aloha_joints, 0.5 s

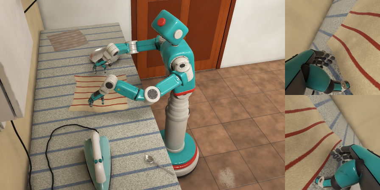R joints 78 28 -52 91 37 -95 52, 470 -112 43, 0 0 -100, 98 -18 0, 46, tips 10 3 82, 14 59 83, 3 59 82, -8 60 80, -19 60 72. L joints 81 27 -45 66 49 -78 14, 517 150 44, 0 0 -100, -98 18 0, 46, tips 10 -3 82, 14 -59 83, 3 -59 83, -8 -60 80, -19 -60 72. Torso joints 213. Camera 531 1180 994, -18 -73 -66, -97 23 1
[1.418, 0.474, -0.788, 1.145, 0.852, -1.358, 0.238, 0.72, 0.010, -0.003, 0.082, 0.014, -0.059, 0.083, 0.003, -0.059, 0.083, -0.008, -0.060, 0.080, -0.019, -0.060, 0.072, 1.360, 0.495, -0.904, 1.581, 0.649, -1.661, 0.914, 0.73, 0.010, 0.003, 0.082, 0.014, 0.059, 0.083, 0.003, 0.059, 0.082, -0.008, 0.060, 0.080, -0.019, 0.060, 0.072, 0.213]

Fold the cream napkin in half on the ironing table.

[1.364, 0.469, -0.796, 1.131, 0.822, -1.290, 0.251, 0.72, 0.010, -0.003, 0.083, 0.014, -0.059, 0.083, 0.003, -0.059, 0.083, -0.008, -0.060, 0.080, -0.019, -0.060, 0.072, 1.308, 0.498, -0.921, 1.549, 0.619, -1.583, 0.903, 0.73, 0.010, 0.003, 0.081, 0.014, 0.058, 0.083, 0.003, 0.059, 0.082, -0.008, 0.060, 0.080, -0.019, 0.060, 0.072, 0.213]
